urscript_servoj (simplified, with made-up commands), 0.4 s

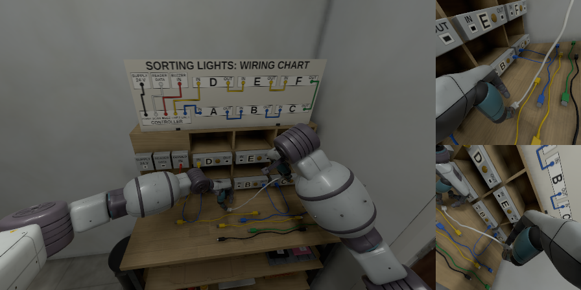R joints 51 30 -23 125 13 -114 5, 647 -261 296, 9 -46 -88, 98 19 0, 4, tips 22 40 153, 25 72 155, 9 56 78. L joints 76 33 -82 92 61 -42 32, 717 -50 51, -11 -24 -97, -82 57 -5, 13, tips 21 -35 153, 23 -83 154, 8 -54 92. Torso joints 540. Base. Head 0 29. Camera 156 0 695, 88 0 -48, 0 -100 0
right: servoj([0.8958, 0.5285, -0.3994, 2.1820, 0.2311, -1.9836, 0.0935])
right: rq_move(247)
right: set_thumb([0.022, 0.040, 0.153])
right: set_index([0.025, 0.072, 0.155])
right: set_middle([0.009, 0.056, 0.078])
left: servoj([1.3350, 0.5785, -1.4390, 1.6134, 1.0605, -0.7291, 0.5624])
left: rq_move(227)
left: set_thumb([0.021, -0.035, 0.153])
left: set_index([0.023, -0.083, 0.154])
left: set_middle([0.008, -0.054, 0.092])
set_torso([0.540])
set_base([0.000, 0.000, 0.0000])
set_head([-0.0012, 0.5007])

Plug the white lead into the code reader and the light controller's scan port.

right: rq_move(255)
right: set_thumb([0.024, 0.049, 0.151])
right: set_index([0.026, 0.062, 0.152])
left: servoj([1.3066, 0.5757, -1.4450, 1.6344, 0.9624, -0.7021, 0.5817])
left: rq_move(221)
left: set_thumb([0.021, -0.033, 0.154])
left: set_index([0.023, -0.083, 0.155])
left: set_middle([0.009, -0.054, 0.093])
set_base([0.000, 0.000, 0.0002])
